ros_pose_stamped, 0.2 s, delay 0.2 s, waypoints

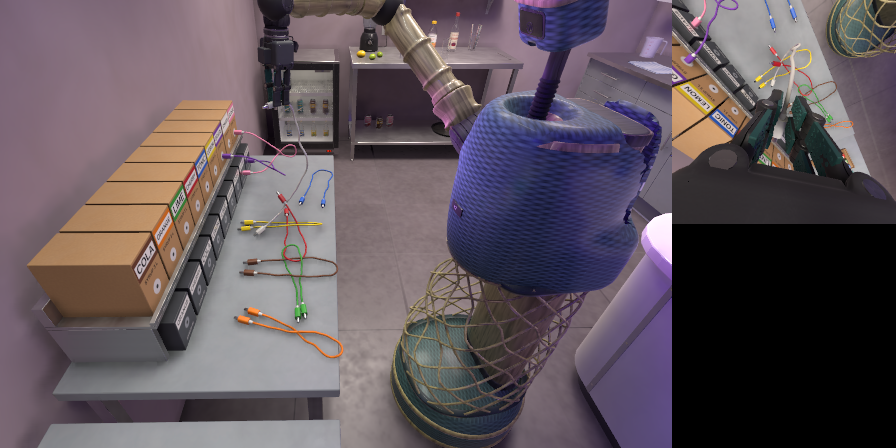R 679 -237 1304, 6 5 -100, -55 83 1, 15. Base. Camera 675 780 1637, -12 -78 -61, -99 15 1
pose: {position: {x: 0.6794, y: -0.2373, z: 1.3036}, orientation: {x: -0.288, y: 0.957, z: 0.014, w: 0.037}}
gripper: {position: 0.0152}
base: {forward: 0.0000, left: 0.0000, turn_left: 0.000}

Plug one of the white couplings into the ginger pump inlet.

pose: {position: {x: 0.6794, y: -0.2726, z: 1.3979}, orientation: {x: -0.307, y: 0.952, z: 0.002, w: 0.002}}
gripper: {position: 0.0000}
base: {forward: 0.0002, left: 0.0000, turn_left: 0.001}
